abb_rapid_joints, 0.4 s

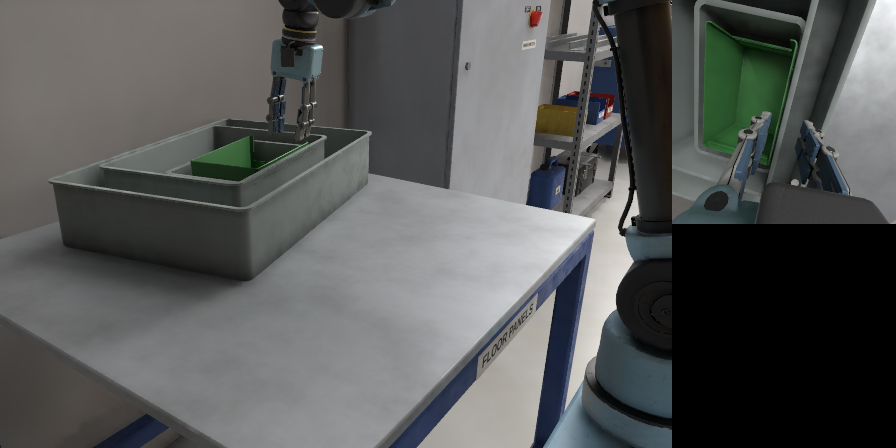R joints 0 15 99 2 82 76, 961 15 199, 13 4 -99, -96 -25 -13, 44. Camera 185 920 448, 55 -75 -36, -81 -59 0
MoveAbsJ [-0.5,15.2,99.1,2.1,81.9,75.9], vmax, fine, tool0;
g_MoveTo 44.0;

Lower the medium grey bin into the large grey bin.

MoveAbsJ [-1.1,15.4,94.3,0.1,89.2,76.7], vmax, fine, tool0;
g_MoveTo 84.0;
